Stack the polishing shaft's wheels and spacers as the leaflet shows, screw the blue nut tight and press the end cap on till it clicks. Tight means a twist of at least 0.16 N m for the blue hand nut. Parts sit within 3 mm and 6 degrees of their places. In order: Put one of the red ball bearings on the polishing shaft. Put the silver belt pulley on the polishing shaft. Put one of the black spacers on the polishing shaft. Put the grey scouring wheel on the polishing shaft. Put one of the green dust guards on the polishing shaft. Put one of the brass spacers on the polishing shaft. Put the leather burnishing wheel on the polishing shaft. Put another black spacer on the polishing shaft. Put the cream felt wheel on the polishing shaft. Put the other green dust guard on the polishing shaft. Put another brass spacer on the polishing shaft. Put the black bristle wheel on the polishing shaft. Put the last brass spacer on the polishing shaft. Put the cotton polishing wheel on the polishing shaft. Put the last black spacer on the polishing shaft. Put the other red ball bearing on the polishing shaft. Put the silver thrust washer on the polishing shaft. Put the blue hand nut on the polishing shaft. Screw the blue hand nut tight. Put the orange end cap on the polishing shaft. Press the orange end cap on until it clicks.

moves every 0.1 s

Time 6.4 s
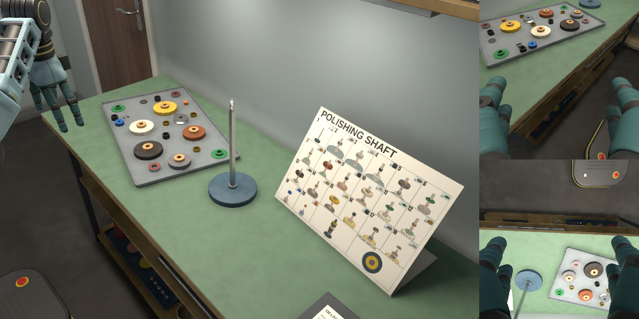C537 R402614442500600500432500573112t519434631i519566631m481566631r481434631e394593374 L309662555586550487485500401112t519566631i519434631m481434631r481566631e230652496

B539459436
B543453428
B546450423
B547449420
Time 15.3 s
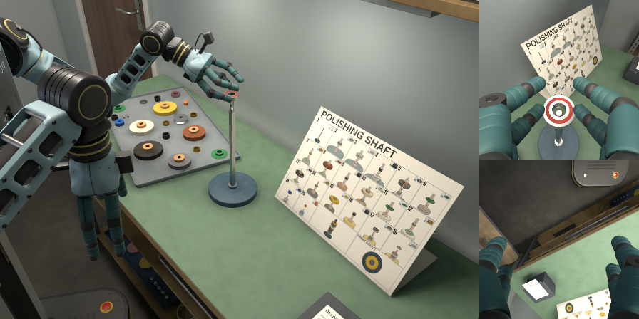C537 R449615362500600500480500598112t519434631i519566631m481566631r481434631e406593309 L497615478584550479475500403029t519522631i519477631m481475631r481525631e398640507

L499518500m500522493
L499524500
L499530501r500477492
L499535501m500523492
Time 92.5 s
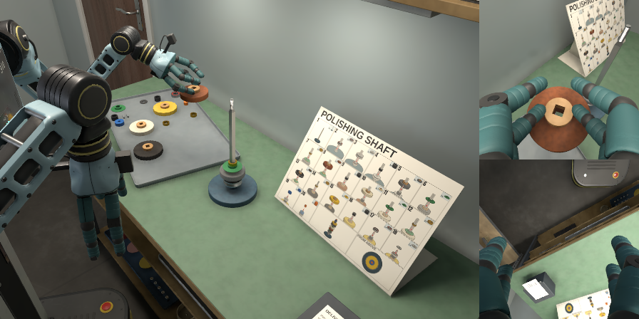C537 R449615362500600500480500598112t519434631i519566631m481566631r481434631e406593309 L470626510585551484481500402025t519520631i519479631m481476631r481523632e366649521

L507455454499523499500
L512458455499521499500m500515496r500485495
L515467461499518499500
L516476469500514499500m500516495r500484495
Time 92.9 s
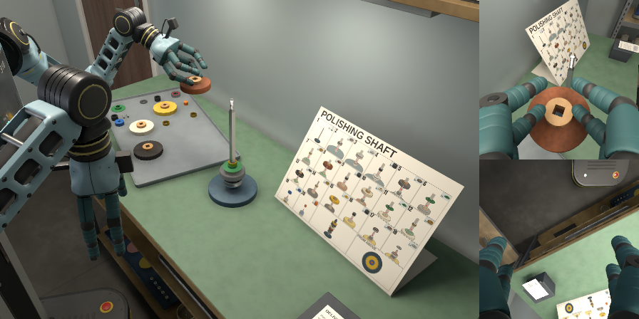C537 R449615362500600500480500598112t519434631i519566631m481566631r481434631e406593309 L473612494579550464458500409025t519520631i519479631m481476631r481523631e381643523

L512487481500509499500m500517495
hold
L501498498499502500500m500518495r500483495
hold
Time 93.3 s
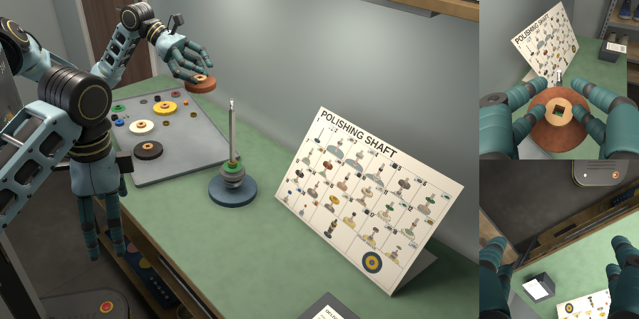C537 R450615362500600500480500598112t519434631i519566631m481566631r481434631e406593309 L477609489576550458451501413025t519520631i519479631m481477631r481523631e387640522

Lm500519495r500482495
L500499500m500519494
L510499494m500519494r500481494
L522500487m500519494r500480494
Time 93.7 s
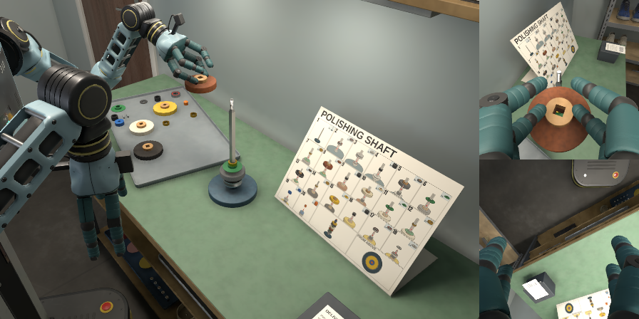C537 R449615362500600500480500598112t519434631i519566631m481566631r481434631e406593309 L478609489575550457451500413025t519520631i519479631m481477632r481523632e388640522

L536500479500501500500m500520493
L543500475r500479493
L541501475500501499500m500521493
L534501479
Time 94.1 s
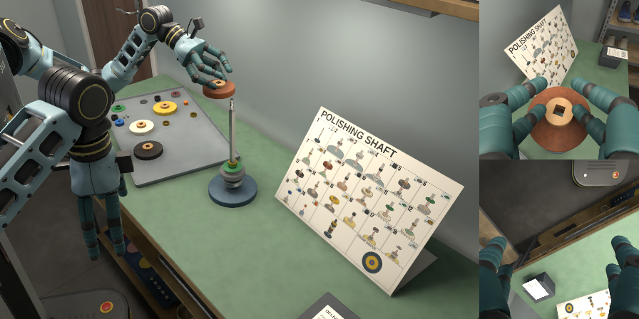C537 R450615362500600500480500598112t519434631i519566631m481566631r481434631e406593309 L491610481574551456450500414025t519520631i519479631m481477632r481523632e397636517

L522503486r500478492
L512505492m500522492
L505508497r500477492
L501511499
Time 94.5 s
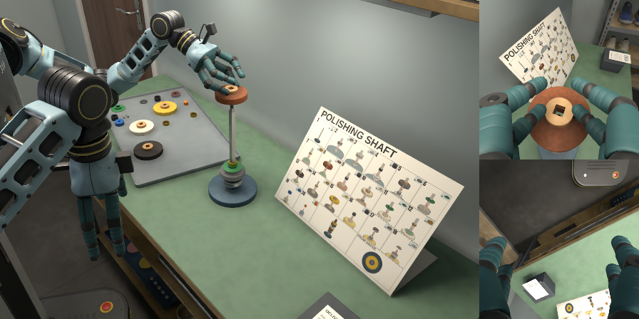C537 R449615362500600500480500598112t519434631i519566631m481566631r481434631e406593309 L498611477575550456450500414025t519520631i519479631m481477632r481523632e400635514

L499515501m500523491r500476491
L499519501
L498521501
L498521500m500524491r500475490
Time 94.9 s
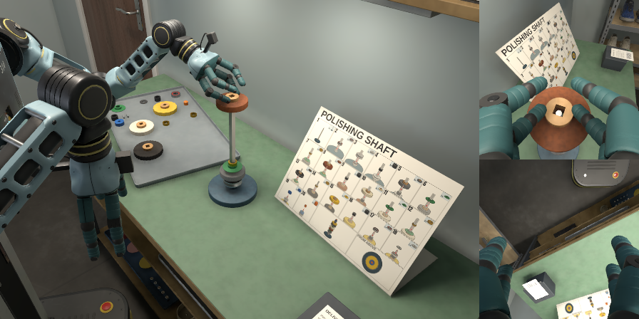C537 R449615362500600500480500598112t519434631i519566631m481566631r481434631e406593309 L498617477575550456450500414025t519520631i519479631m481477632r481523632e398638513

L498518500
L499514501m500524490r500474490
L499509501m500525490
Lr500474489
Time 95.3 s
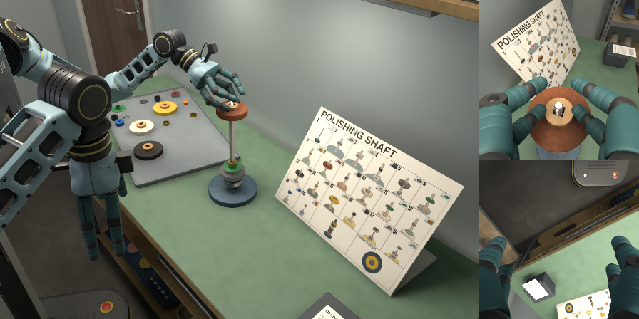C537 R449615362500600500480500598112t519434631i519566631m481566631r481434631e406593309 L498623477575550456450500414025t519520631i519479631m481477632r481523632e395640513

Lr500473489
Lm500526489
hold
Lr500472488
Lm500527488
L498499501r500471488
hold
